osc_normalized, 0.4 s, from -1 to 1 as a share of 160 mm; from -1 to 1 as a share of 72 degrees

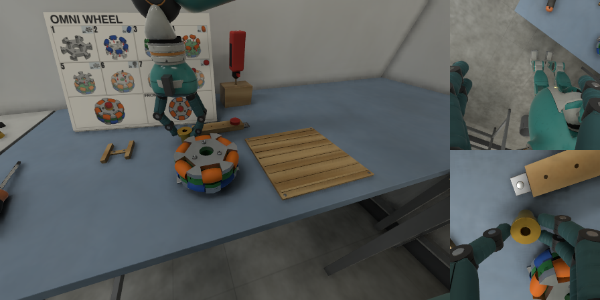R 457 -212 46, 0 0 -100, -71 -70 0, 31, tips 0 -25 146, 12 23 147, -12 23 147. L 362 240 451, 0 0 -100, 0 -100 0, 126, tips 0 75 145, 12 -74 147, -12 -74 147. Base. Head -46 41. Camera 167 -60 248, 53 -54 -65, -71 -70 0

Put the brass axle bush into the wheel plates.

[0.000, 0.000, 0.000, 0.000, 0.000, 0.000, 0.80, 0.000, 0.114, -0.042, 0.000, -0.058, -0.023, 0.000, -0.056, -0.024, 0.000, 0.000, 0.000, 0.000, 0.000, 0.000, -1.00, 0.000, 0.000, 0.000, 0.000, 0.000, 0.000, 0.000, 0.000, 0.000, 0.000, 0.000, 0.000, 0.000, 0.000]
